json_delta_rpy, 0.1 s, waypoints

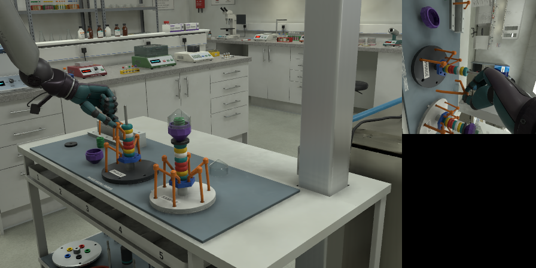R 421 -267 188, 38 -64 -67, 85 52 -1, 1, tips 16 35 124, 16 56 125, 7 45 63, -10 43 56, -22 42 51. Base. Camera -159 -1251 486, 64 71 -29, 73 -68 -3

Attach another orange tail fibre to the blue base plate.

{"arm": {"position": {"x": 5.1, "y": 15.1, "z": -61.9}, "rotation": {"roll": -1.5, "pitch": -1.3, "yaw": 2.0}, "grip": 0.00, "thumb": {"thumb_x": 1.0, "thumb_y": 5.5, "thumb_z": -1.5}, "index": {"index_x": 0.5, "index_y": -5.5, "index_z": -1.5}, "middle": {"middle_x": -0.2, "middle_y": -0.4, "middle_z": 1.1}, "ring": {"ring_x": 0.0, "ring_y": -0.8, "ring_z": 1.8}, "little": {"little_x": 0.3, "little_y": 0.0, "little_z": -0.1}}, "base": {"forward": 0.1, "left": -0.4, "turn_left": 0.0}}
